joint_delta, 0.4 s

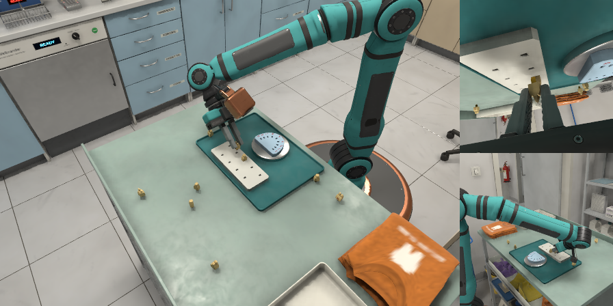R joints 40 0 113 41 96 -129, 524 -196 60, 11 76 -64, -99 14 -1, 14. Camera 1004 286 732, -47 -50 -72, -72 69 -1

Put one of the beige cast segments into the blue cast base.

R500498494501507505486
